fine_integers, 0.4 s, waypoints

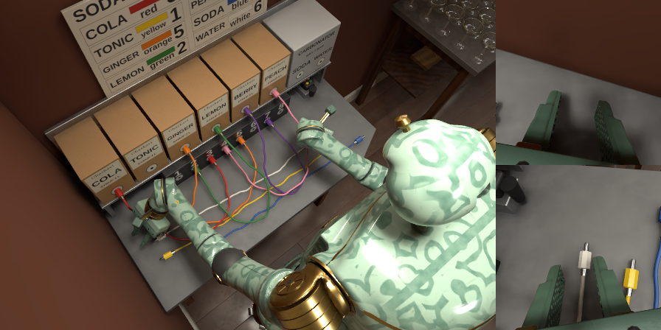R 425 -247 96, 26 -59 -77, -91 -41 0, 30. L 482 432 44, -5 64 -77, 100 8 0, 36. Base. Camera 54 369 1212, 33 -27 -90, -61 -79 2
42535,-24731,9607,22199,-14416,8019,3025,48227,43179,4409,-17383,-18793,-6317,3577,0,0,0

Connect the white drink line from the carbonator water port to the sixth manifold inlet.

42680,-24765,5791,20960,-15772,7568,3025,48253,43195,4379,-17376,-18772,-6286,3577,-6,0,-1
